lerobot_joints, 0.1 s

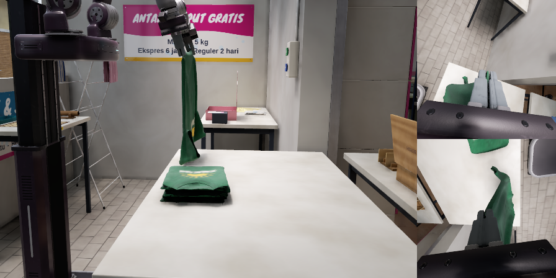R joints -21 22 4 125 3 13 -72, 424 -49 450, 27 11 -96, -96 1 -27, 3. L joints -10 7 39 104 -67 47 -12, 423 281 465, 19 65 -73, 94 10 34, 6. Torso joints 982. Base. Camera 614 -1481 400, -6 98 -18, 100 6 1
{"right_j1.pos": -20.7, "right_j2.pos": 21.5, "right_j3.pos": 3.7, "right_j4.pos": 124.9, "right_j5.pos": 2.8, "right_j6.pos": 12.6, "right_j7.pos": -72.0, "right_grip.pos": 3, "left_j1.pos": -9.6, "left_j2.pos": 7.3, "left_j3.pos": 38.9, "left_j4.pos": 104.2, "left_j5.pos": -66.6, "left_j6.pos": 47.3, "left_j7.pos": -12.0, "left_grip.pos": 7, "t1.pos": 981.8, "forward.pos": 0.0, "left.pos": 0.0, "turn_left.pos": 0.0}

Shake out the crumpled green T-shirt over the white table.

{"right_j1.pos": -21.7, "right_j2.pos": 16.0, "right_j3.pos": 3.7, "right_j4.pos": 129.7, "right_j5.pos": 5.0, "right_j6.pos": 12.7, "right_j7.pos": -73.0, "right_grip.pos": 0, "left_j1.pos": -10.4, "left_j2.pos": 3.2, "left_j3.pos": 37.9, "left_j4.pos": 108.3, "left_j5.pos": -63.2, "left_j6.pos": 49.5, "left_j7.pos": -12.9, "left_grip.pos": 4, "t1.pos": 981.9, "forward.pos": -0.1, "left.pos": 0.0, "turn_left.pos": 0.0}
